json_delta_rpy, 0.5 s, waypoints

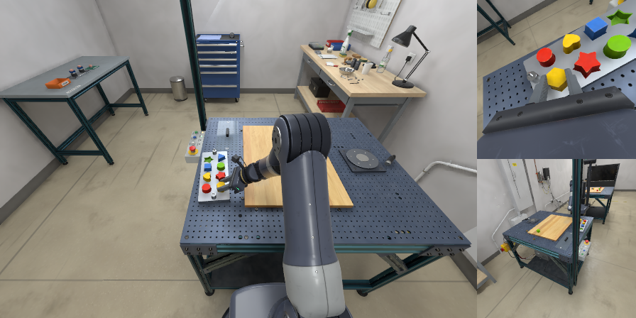R 540 227 52, 15 77 -62, 98 -19 0, 36. Base. Head 0 43. Camera 24 154 691, 73 0 -68, 0 -100 0

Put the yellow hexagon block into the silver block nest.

{"arm": {"position": {"x": -0.1, "y": 0.6, "z": -5.8}, "rotation": {"roll": -0.3, "pitch": 0.0, "yaw": 0.8}, "grip": 0.00}, "base": {"forward": 0.2, "left": -0.3, "turn_left": 0.0}}
